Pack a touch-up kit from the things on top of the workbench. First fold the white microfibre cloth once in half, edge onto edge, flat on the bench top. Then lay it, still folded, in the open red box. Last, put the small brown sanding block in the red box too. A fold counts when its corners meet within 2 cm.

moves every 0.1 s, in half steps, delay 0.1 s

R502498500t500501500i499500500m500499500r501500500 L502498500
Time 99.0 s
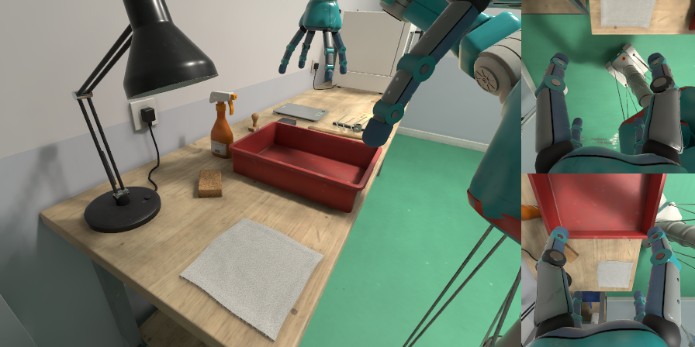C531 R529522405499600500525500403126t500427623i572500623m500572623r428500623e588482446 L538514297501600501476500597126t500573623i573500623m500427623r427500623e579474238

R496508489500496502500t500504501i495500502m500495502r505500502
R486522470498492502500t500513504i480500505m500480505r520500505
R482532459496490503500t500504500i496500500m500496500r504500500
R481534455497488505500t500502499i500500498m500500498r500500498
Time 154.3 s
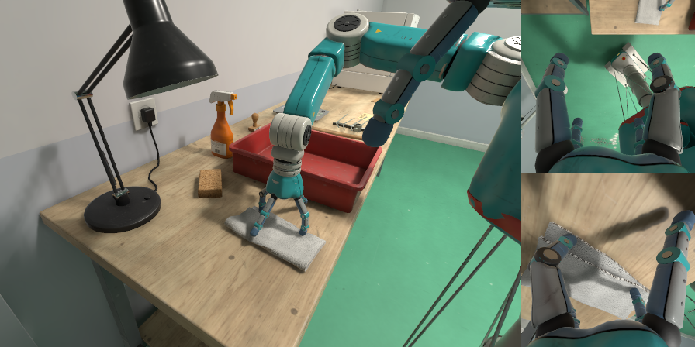C531 R517601370499600492574495433109t500438623i594500610m500561623r406500610e551508426 L538514297501600501476500597126t500573623i573500623m500427623r427500623e579474238

R506502499500498500500m500504500
R506502499t500495500m500505500
R506502499500498500500m500505500
R504502499500498500500t500495499m500506499
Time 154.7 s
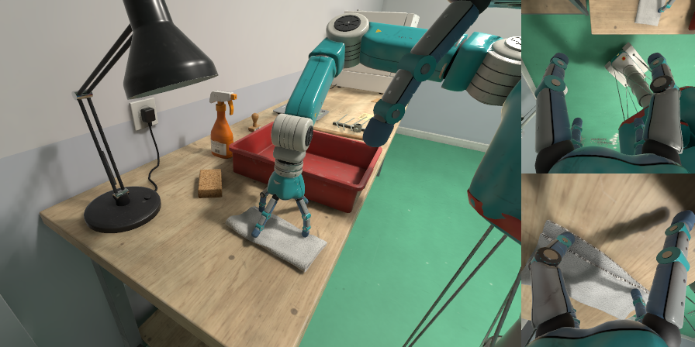C531 R517601370499600492574495433115t500435623i594500610m500564623r406500610e551508426 L539514297501600501476500597126t500573623i573500623m500427623r427500623e579474238

R504502501500498500500
R504502501500496498500t500495498m500505499
R506502501t500495499m500505499
R506502501500498500500t500494499m500505499
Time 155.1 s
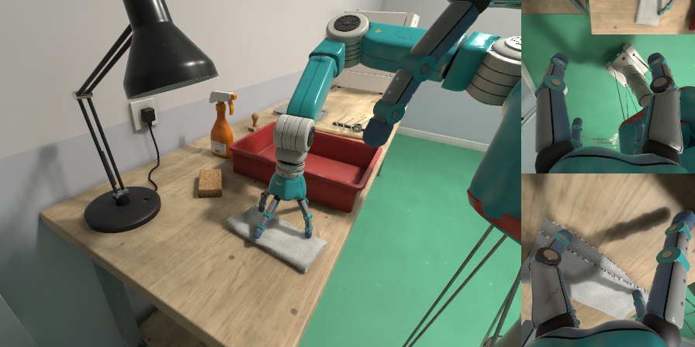C531 R518601370499600492576496435123t500432623i594500610m500568623r405500610e551508426 L539514297501600501476500597126t500573623i573500623m500427623r427500623e579474238

R506502501500496500500
R504502501t500496500m500504500
R504502501500498500500t500498500
R506502501500498500500m500503500
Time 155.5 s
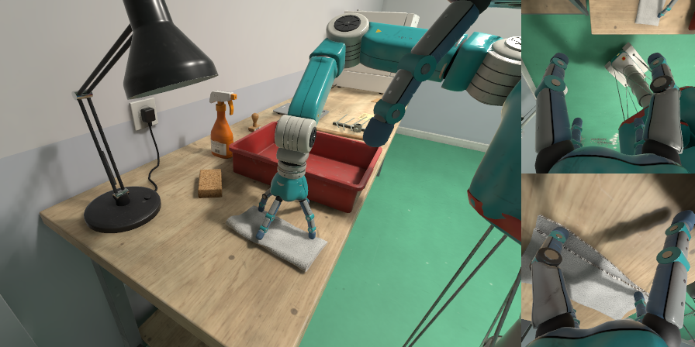C531 R519602370499600492577496437126t500428622i594500610m500573622r405500610e551508426 L539514297501600501476500597126t500573623i573500623m500427623r427500623e579474238

R504504501500498498500t500500501
R504502501500498498500t500501501
R504502501t500502501
Rt500503501m500499500
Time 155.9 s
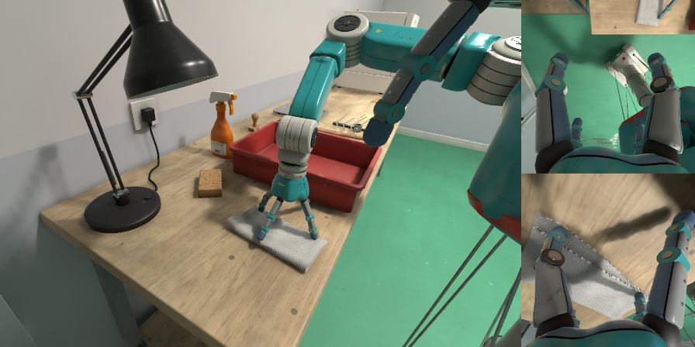C531 R519601369499600493578497438126t500426623i595500610m500575623r405500610e551508426 L539514297501600501476500597126t500573623i573500623m500427623r427500623e579474238

Rm500499500
hold
R502496500500500500500t500504502m500499501
R502484500500500498500m500498501
R504470497i501500499m500497501
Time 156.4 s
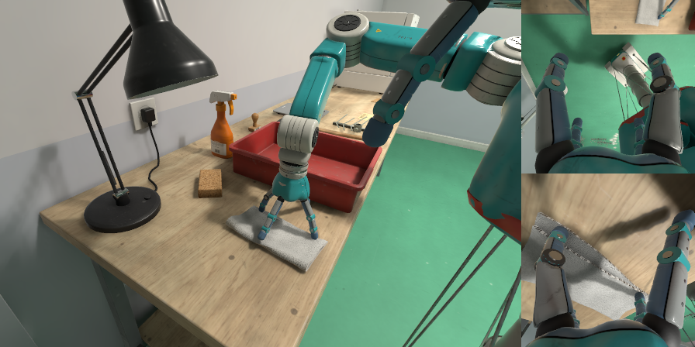C531 R520601369498600493578497438126t500428623i595500610m500575623r405500610e551508426 L538514297501600501476500597126t500573623i573500623m500427623r427500623e579474238

R507462484t500506502m500489504r499500499
R511462471502498500500t500514503i499500501m500476505r502500501
R513472461504498499500t500528503i497500502m500455503r503500503
R514480455506498499500t500498497i502500498m500503497r498500498
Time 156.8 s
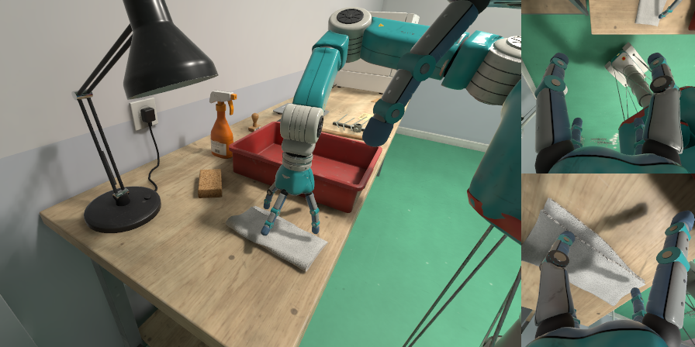C531 R521594365499600494579497438108t500438627i594500611m500560627r407500611e551505426 L539514297501600501476500597126t500573623i573500623m500427623r427500623e579474238

R513484453506498499500t500492496i503500497m500513495
R513486453506498499500t500492498i502500498m500511498r497500497
R514488459504498499500t500497498i502500498m500509496r498500498
R512490465504498499500t500510500i500500501m500490500r499500500
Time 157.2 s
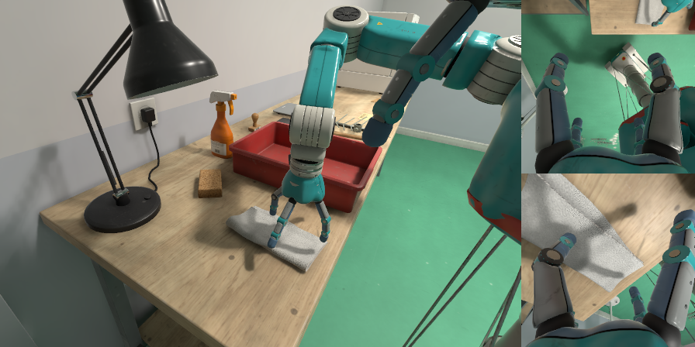C531 R524591355500600498580498440107t500438625i595500610m500559625r405500610e546504418 L538514297501600501476500597126t500573623i573500623m500427623r427500623e579474238

R508494480t500498499i502500499m500504498r499500499
R503496493
hold
Rt500498499r497500497
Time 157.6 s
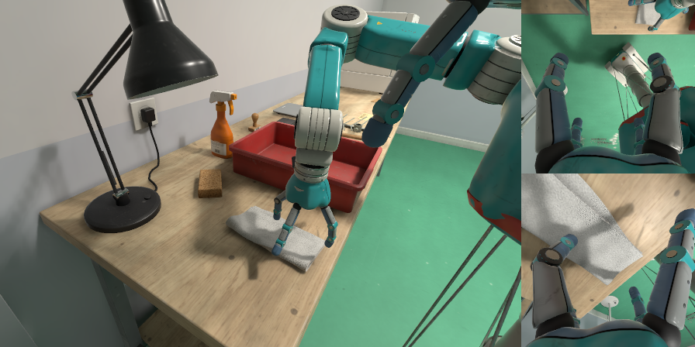C531 R525591352501600499580499440108t500438624i596500609m500560624r406500611e544504414 L538514297501600501476500597126t500573623i573500623m500427623r427500623e579474238

Rr498500498
Rt500498500i497500503m500503500r501500500
Rt500495500i489500508m500506500r508500505
Rt500492500i481500512m500508500r515500509
Rt500492500i480500512m500508500r516500509
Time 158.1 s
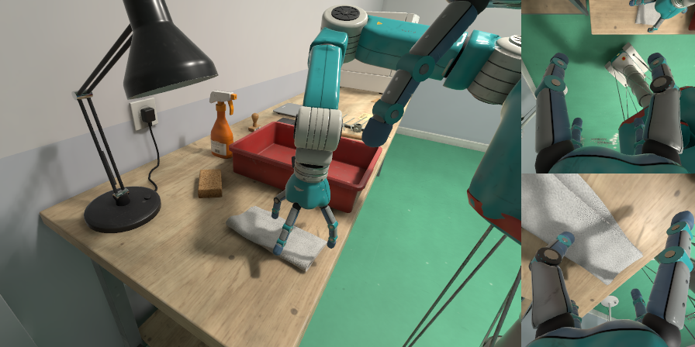C531 R525591352501600499580499440118t500434623i591500613m500566623r413500616e544504414 L538514297501600501476500597126t500573623i573500623m500427623r427500623e579474238

Ri485500508r511500505
Rr505500501
Rr500500499
Rr498500498
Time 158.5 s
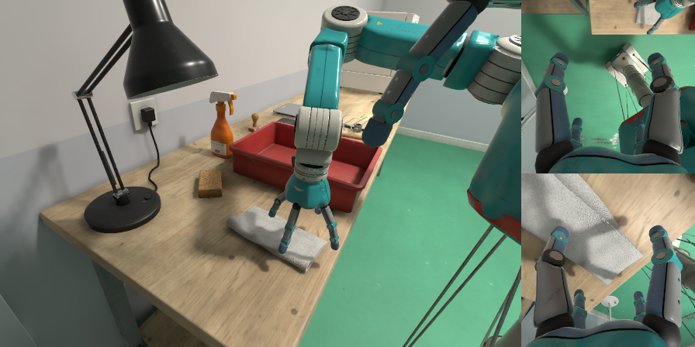C531 R525591352501600499580499440126t500427623i574500623m500573623r430500626e544504414 L538514297501600501476500597126t500573623i573500623m500427623r427500623e579474238

Rt500503500i496500500m500497500r499500497
R502498500t500507502i489500503m500490503r507500500
R504500499t500503500i497500500m500497500r500500497
Rt500503499i498500499m500497499r499500497
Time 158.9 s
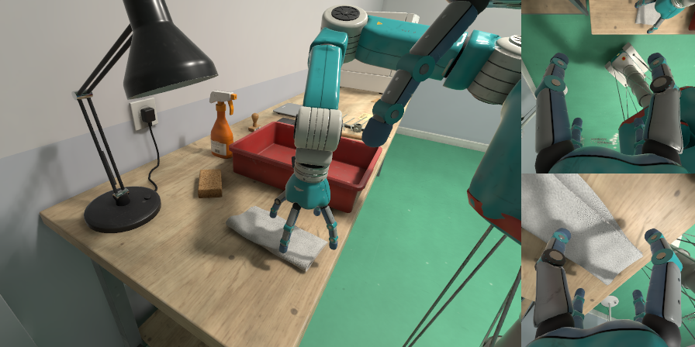C531 R525591352501600499580499440123t500431624i567500624m500568625r435500626e544504414 L538514297501600501476500597126t500573623i573500623m500427623r427500623e579474238

R504500497t500502499i499500499r498500498
R504502497500498500500t500503499i497500499m500498499r502500499
Rt500504501i494500501m500495501r506500501
R502500500t500518502i473500502m500473502r527500502
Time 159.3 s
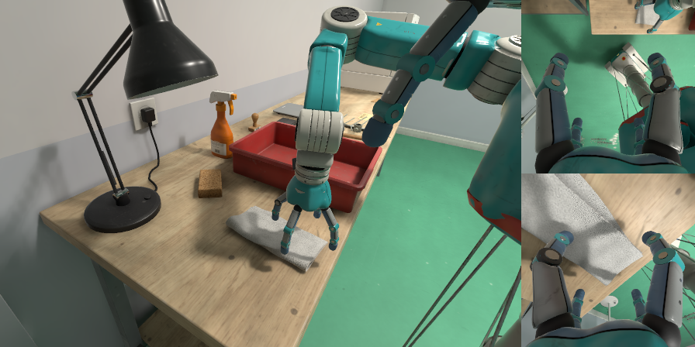C531 R526591351501600499581499441117t500434623i565500623m500565623r435500624e544504414 L538514297501600501476500597126t500573623i573500623m500427623r427500623e579474238

R502500500t500504500i496500500m500496500r503500500
R504502499i499500499m500500499r500500499
Rt500495499i505500498m500504498r496500498e499496496
R504500499t500500499r499500498
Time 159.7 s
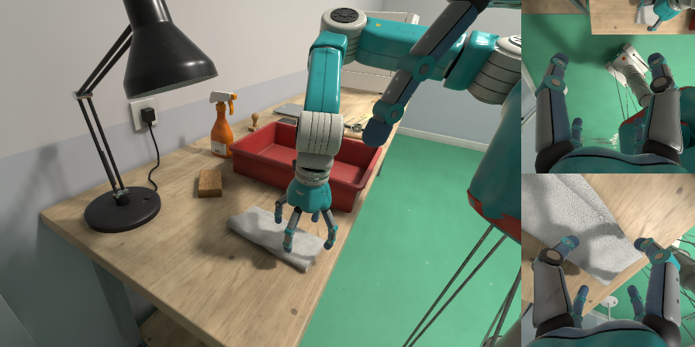C531 R526592351501600499581499441103t500441624i556500624m500557624r443500625e543505414 L538514297501600501476500597126t500573623i573500623m500427623r427500623e579474238

R504500499t500504499i498500499m500498499r502500499
R502500498500500502500t500507499i497500499m500497499r503500499
Rt500509500i491500500m500491500r509500500
R504500499t500521499i472500497m500472497r529500497
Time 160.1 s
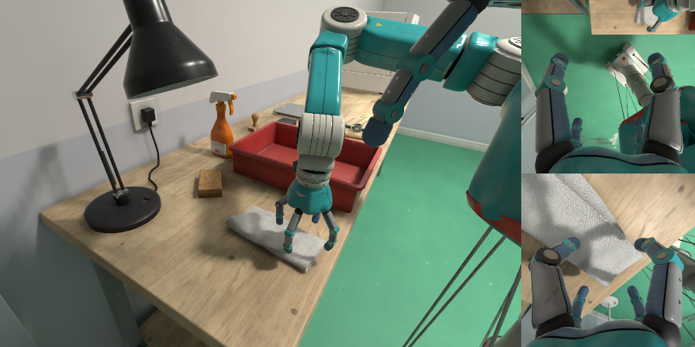C531 R526593351500600500580500441095t500445623i553500623m500554623r446500623e543505413 L538514297501600501476500597126t500573623i573500623m500427623r427500623e579475238

R504500499t500502500i495500500m500495500r505500500
R504502499500498500500t500498500i501500500m500501500r501500500
Rt500494501i506500501m500506501r494500501
R502500500t500501500
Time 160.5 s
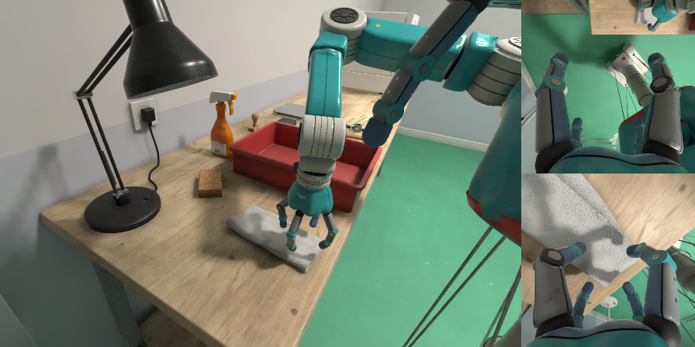C531 R527594351500600500581500441079t500451623i544500623m500544623r457500623e543505413 L538514297501600501476500597126t500573623i573500623m500427623r427500623e579475238

R504500497t500504500i496500500m500496500r504500500
R504500497t500504500
R504500499t500505500i495500500m500495500r505500500
R502500500t500505500i496500500m500495500r504500500
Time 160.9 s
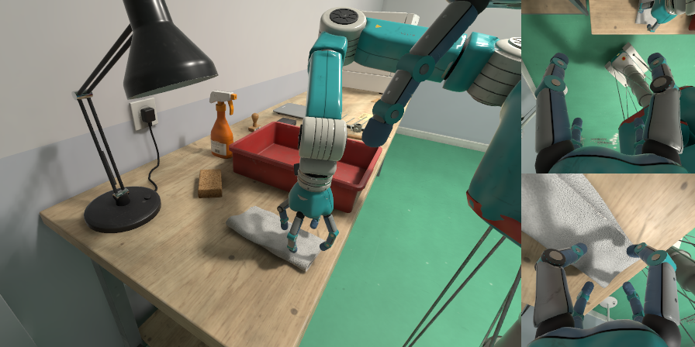C531 R527594350500600500581500441074t500455623i542500623m500542623r459500623e543505412 L538514297501600501476500597126t500573623i573500623m500427623r427500623e579475238

R502502500t500508500i495500500m500495500r505500500
Rt500505500i495500500m500495500r505500500
R504500499t500505500i495500500m500495500r505500500
R504500499t500506500i495500500m500494500r505500500
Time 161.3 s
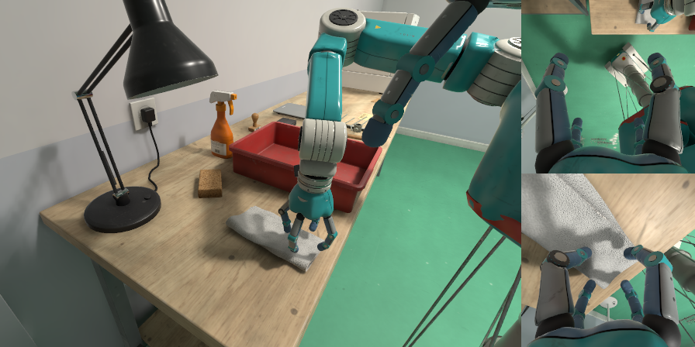C531 R527595350500600500581499441061t500462623i537500623m500537623r464500623e543506412 L538514297501600501476500597126t500573623i573500623m500427623r427500623e579475238

R504502499i495500500m500494500r505500500
Rt500506500i495500500m500494500r506500500
R502500500t500504499i496500499m500497499r503500499
Rt500511497i485500495m500485495r515500495
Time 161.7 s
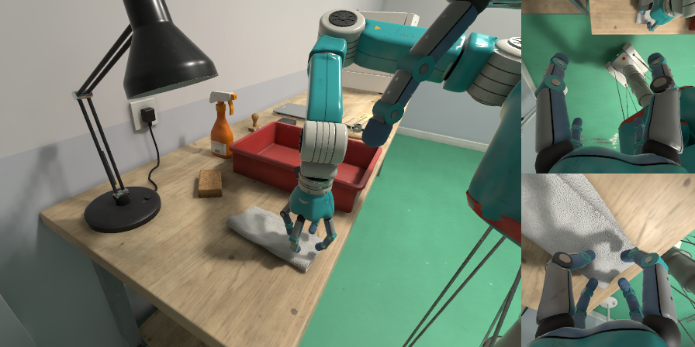C531 R527596350500600500581499441048t500468623i531500623m500530623r470500623e542506412 L538514297501600501476500597126t500573623i573500623m500427623r427500623e579475238

R502498500t500503500i498500500m500499500r501500500
Rt500506498i491500497m500490497r510500497
Rt500497501i505500502m500506502r495500502
R502498500
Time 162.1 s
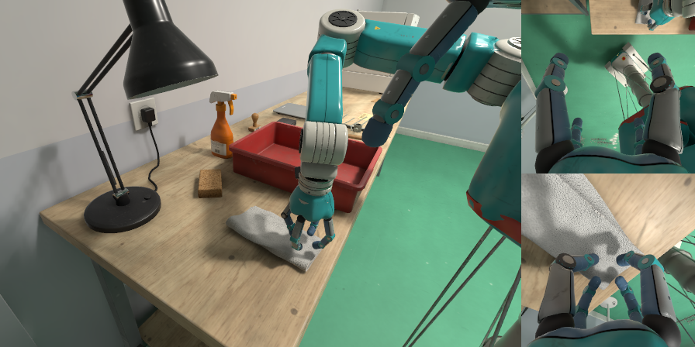C531 R527596350500600500581499441035t500475622i523500621m500523621r477500621e542506412 L538514297501600501476500597126t500573623i573500623m500427623r427500623e579475238

R502508500502498502500r494500502
R502518502i503500501
R500520502
R500518502
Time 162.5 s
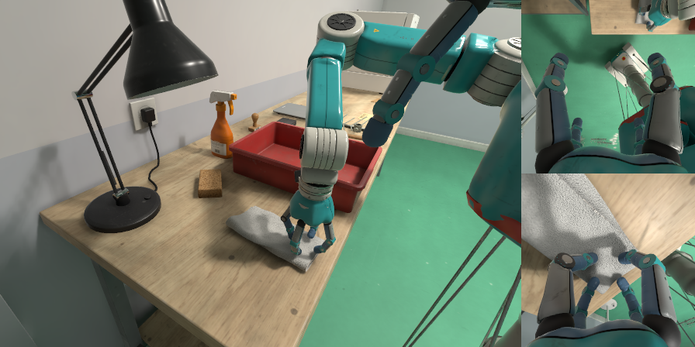C531 R528599350500600501582500442043t500472623i528500623m500528623r472500623e542508411 L538514297501600501476500597126t500573623i573500623m500427623r427500623e579475238

R500510500
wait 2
Rr499500500
Ri501500500
R502500502t500499501
R502502502r498500501
hold
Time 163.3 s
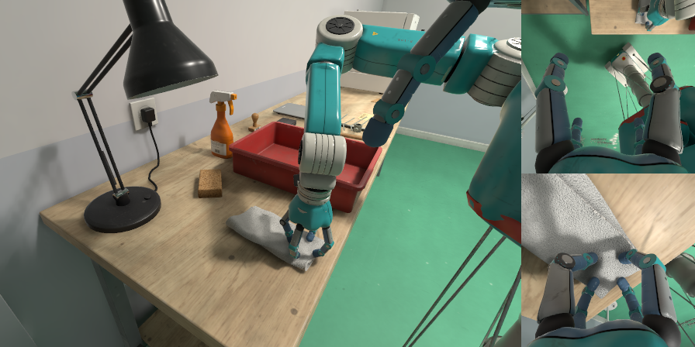C531 R527601350500600500582501442044t500471623i528500623m500528623r472500623e541509410 L539514297501600501476500597126t500573623i573500623m500427623r427500623e579475238

Ri501500501
R502502500m500501501
Rr498500501
Ri502500501
R500504502t500505500i496500500m500496500r503500500
Rt500506500i495500500m500495500r505500500
R498502502i495500500m500495500
R499502504t500506500i495500500m500495500r505500500
R497502505t500506500i495500500m500495500r505500500
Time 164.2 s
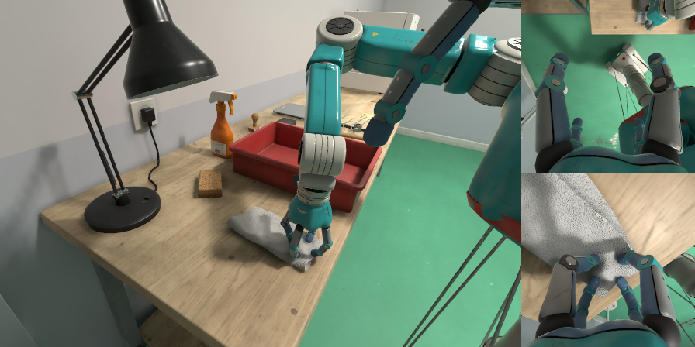C531 R527601350500600500582501442035t500476624i525500623m500525623r475500623e541509410 L539514297501600501476500597126t500573623i573500623m500427623r427500623e579475238

R497502505t500506500i495500500m500495500r505500500
R499504504t500506499i495500500m500495500r505500500
R499504504t500506499i495500500m500495500r505500500
R497502507t500506500i495500500m500495500r505500500
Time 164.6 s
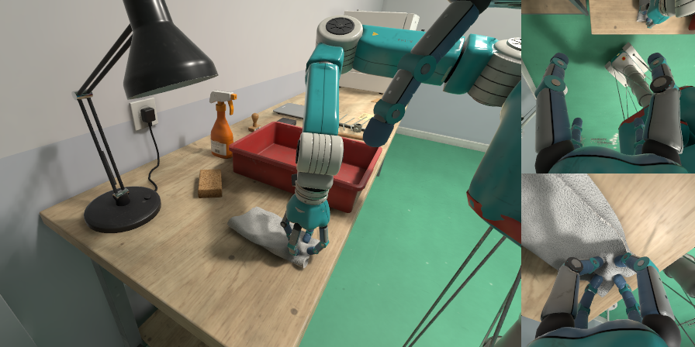C531 R526601350500600500582501442025t500482624i520500623m500520623r480500623e541510411 L539514297501600501476500597126t500573623i573500623m500427623r427500623e579475238

Rt500505500i495500500m500495500r505500500
R497504505t500505500i495500500m500495500r505500500
R497504505t500506500i494500500m500494500r505500500
R497502507t500506500i494500500m500494500r506500500
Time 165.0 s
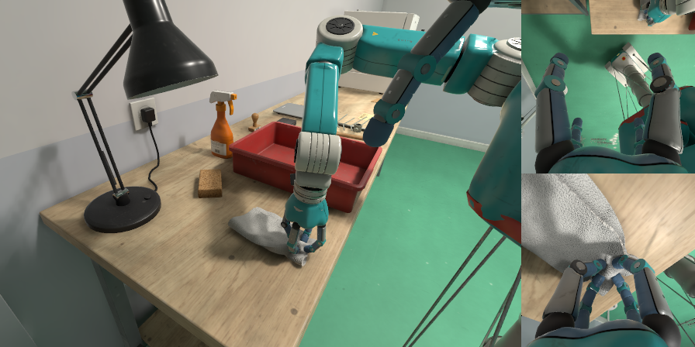C531 R525601351500600500582501442016t500487624i516500624m500516624r484500623e542509411 L539514297501600501476500597126t500573623i573500623m500427623r427500623e579475238

R497504507t500507499i493500499m500493499r506500499
R497504507t500502498i492500499m500496499r507500499
R495504507t500503498i496500498m500495498r505500498
R495504507t500518489i477500486m500476486r523500486
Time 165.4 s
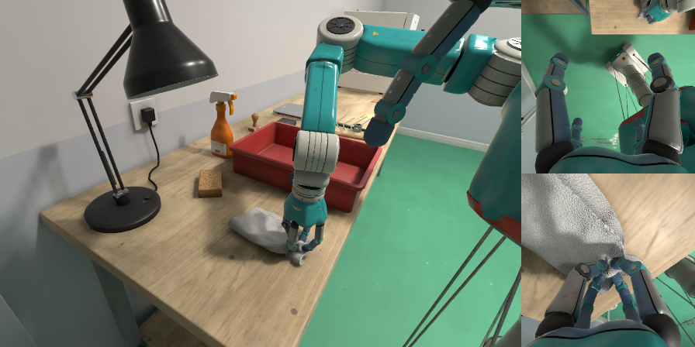C531 R525600351500600500582500442012t500489625i513500625m500515625r486500625e542509411 L539514297501600501476500597126t500573623i573500623m500427623r427500623e579475238

Rt500530479i463500468m500461468r538500468
Rt500536467i457500451m500456451r544500451
Rt500535468i458500453m500457453r542500453
hold
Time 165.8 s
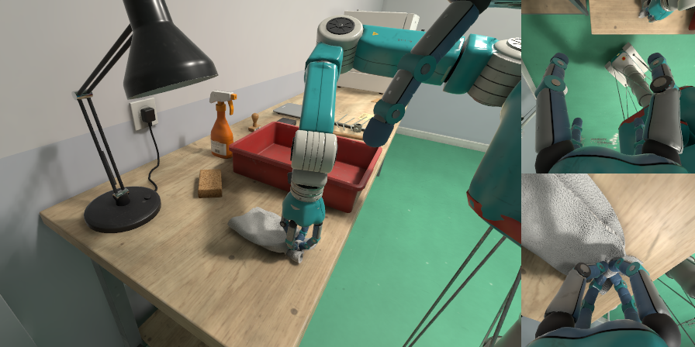C531 R524601352500600500581501442005t500492623i510500623m500510623r490500623e542509412 L539514297501600501476500597126t500573623i573500623m500427623r427500623e579475238

Rr541500454
hold
R500496502
R497486505
R492474510m500459454
R486458513
R483446516i459500454
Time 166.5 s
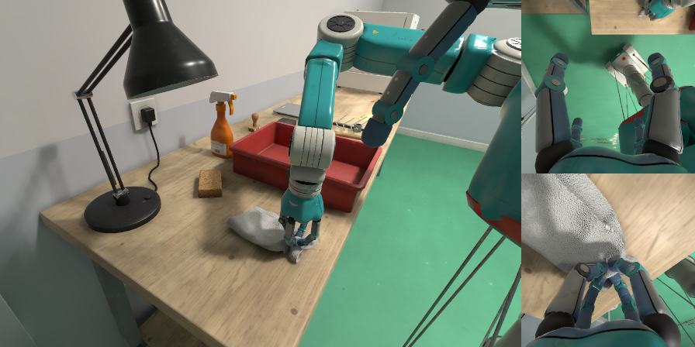C531 R523598353500600501581501442005t500492623i510500623m500510623r490500623e543508413 L538514297501600501476500597126t500573623i573500623m500427623r427500623e579475238

R481440516
R479438518
R473432519
R470424522500498500500
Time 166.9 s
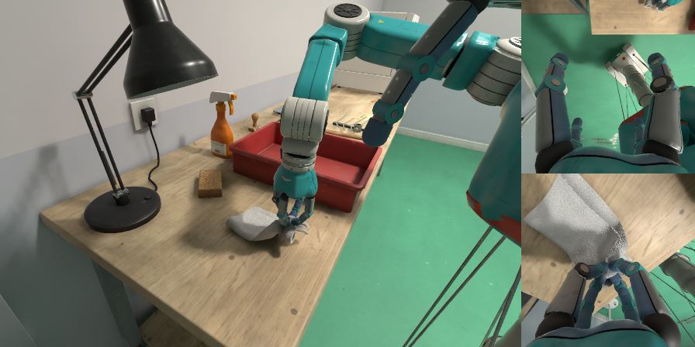C531 R518586356499600501582501442005t500492623i510500623m500510623r490500623e545502417 L538514297501600501476500597126t500573623i573500623m500427623r427500623e579475238

R468420526
R468418526500498498500
R470414524500496498500
R473410519e515464505
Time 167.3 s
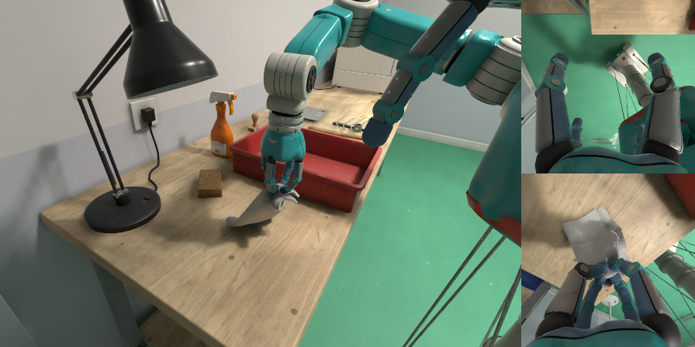C531 R511570362500600501582500443005t500492623i510500623m500510623r490500623e549496420 L538514297501600501476500597126t500573623i573500623m500427623r427500623e579475238

R481406516500498500500e515462501
R486404513500498500500
R490412510
R491426508500498500500
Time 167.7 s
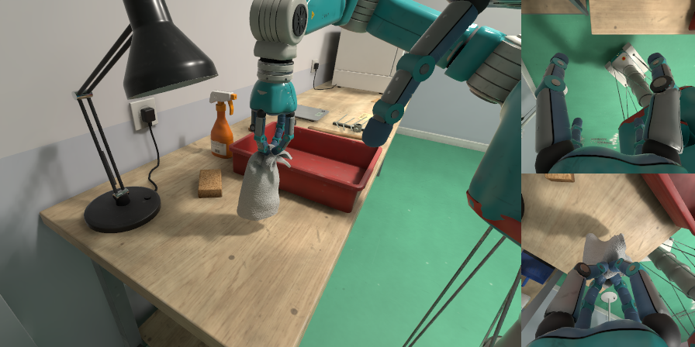C531 R506550365500600500583500445005t500492623i510500623m500510623r490500623e552488421 L538514297501600501476500597126t500573623i573500623m500427623r427500623e579474238

R493444505
R497460505500498500500
R498478502
hold
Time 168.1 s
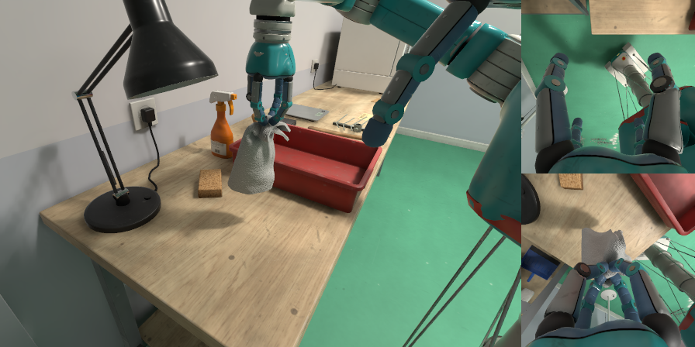C531 R504538366500600500584500446005t500492623i510500623m500510623r490500623e553485420 L538514297501600501476500597126t500573623i573500623m500427623r427500623e579475238

hold
hold
hold
hold
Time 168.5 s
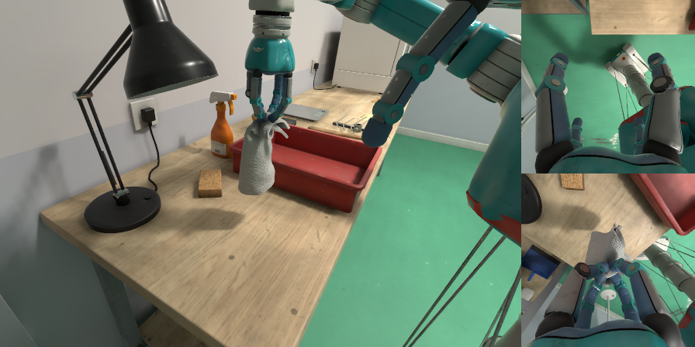C531 R504537367500600500584500446005t500492623i510500623m500510623r490500623e553484420 L538514297501600501476500597126t500573623i573500623m500427623r427500623e579475238

R504498501
hold
hold
hold
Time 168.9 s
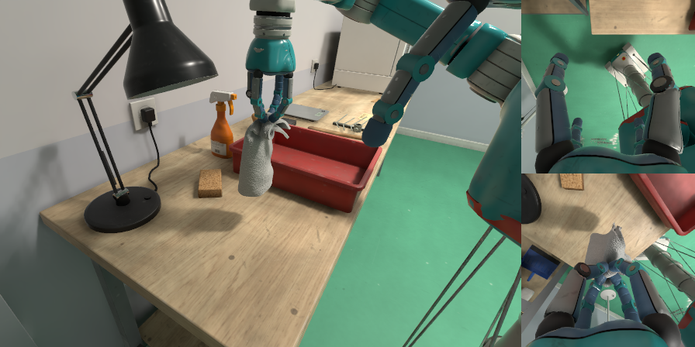C531 R504537367500600500584500446005t500492623i510500623m500510623r490500623e553485420 L538514297501600501476500597126t500573623i573500623m500427623r427500623e579475238

hold
hold
hold
hold
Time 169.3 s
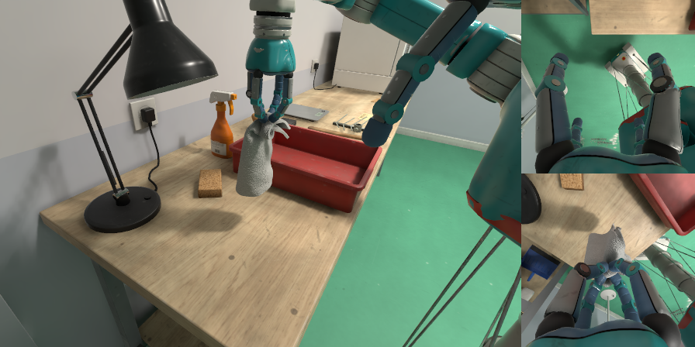C531 R504537367500600500584500446005t500492623i510500623m500510623r490500623e553485420 L538514297501600501476500597126t500573623i573500623m500427623r427500623e579474238

hold
hold
hold
hold
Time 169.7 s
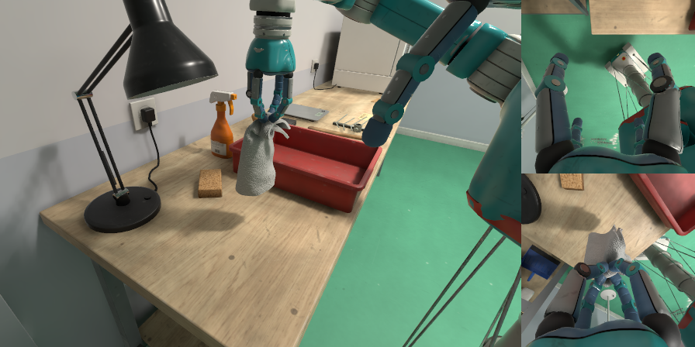C531 R504537367500600500584500446005t500492623i510500623m500510623r490500623e553485420 L538514297501600501476500597126t500573623i573500623m500427623r427500623e579474238

hold
hold
hold
hold
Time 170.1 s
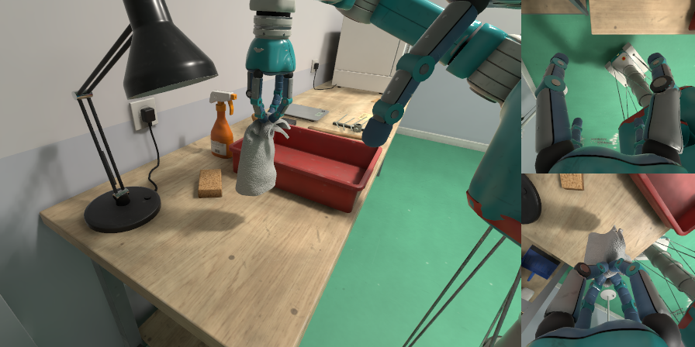C531 R504537367500600500584500446005t500492623i510500623m500510623r490500623e553485420 L538514297501600501476500597126t500573623i573500623m500427623r427500623e579475238

hold
hold
hold
hold
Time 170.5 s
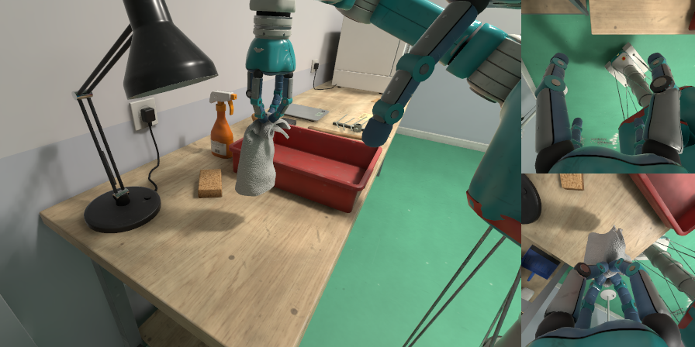C531 R504537367500600500584500446005t500492623i510500623m500510623r490500623e553485420 L538514297501600501476500597126t500573623i573500623m500427623r427500623e579475238

hold
hold
hold
hold
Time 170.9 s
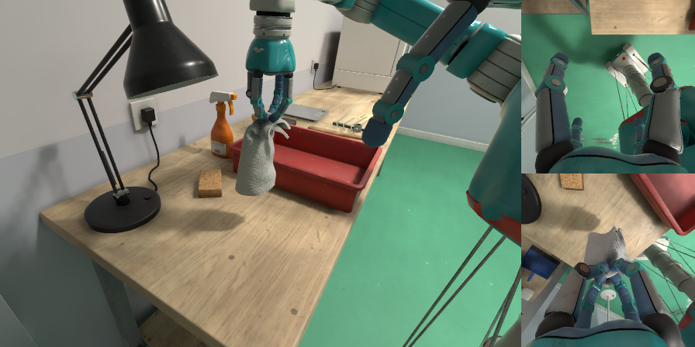C531 R504537367500600500584500446005t500492623i510500623m500510623r490500623e553485420 L538514297501600501476500597126t500573623i573500623m500427623r427500623e579475238

hold
hold
hold
hold
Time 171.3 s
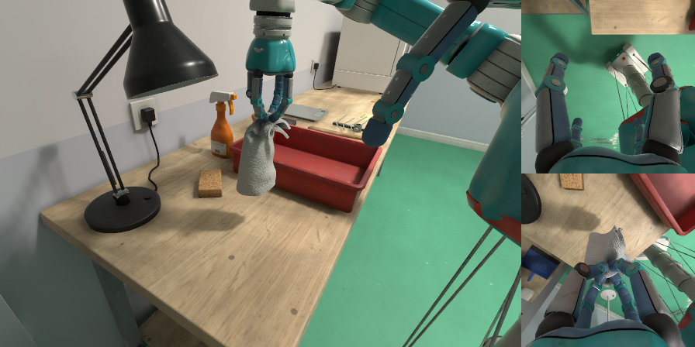C531 R504537367500600500584500446005t500492623i510500623m500510623r490500623e553485420 L538514297501600501476500597126t500573623i573500623m500427623r427500623e579475238

hold
hold
hold
hold
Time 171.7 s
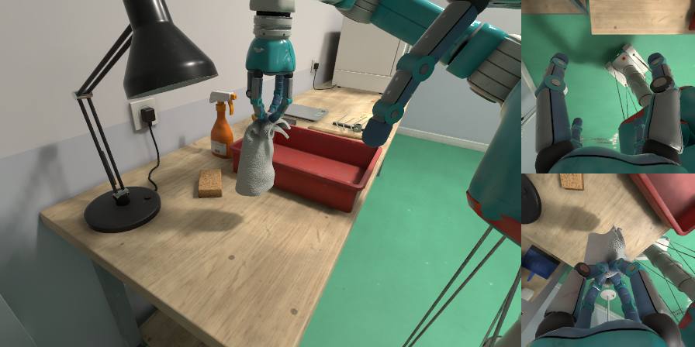C531 R504537367500600500584500446005t500492623i510500623m500510623r490500623e553485420 L538514297501600501476500597126t500573623i573500623m500427623r427500623e579475238

hold
R501496518500500502500
R502496540503498504500
R504496564503498507500
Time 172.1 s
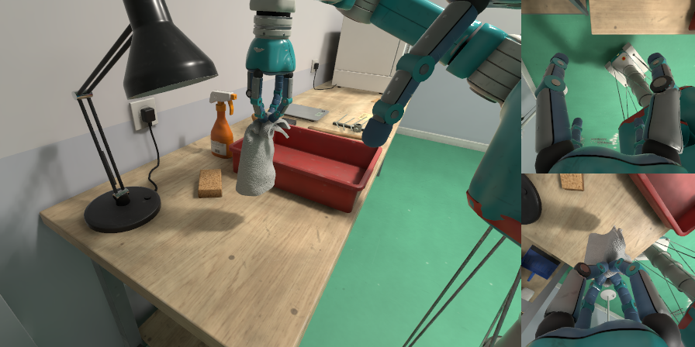C531 R504537368499600501584501446005t500492623i510500623m500510623r490500623e554485421 L538514297501600501476500597126t500573623i573500623m500427623r427500623e579475238

R505498580506498509500
R504496597506498511500m500459455
R504496607507498513500
R503496611509498513500
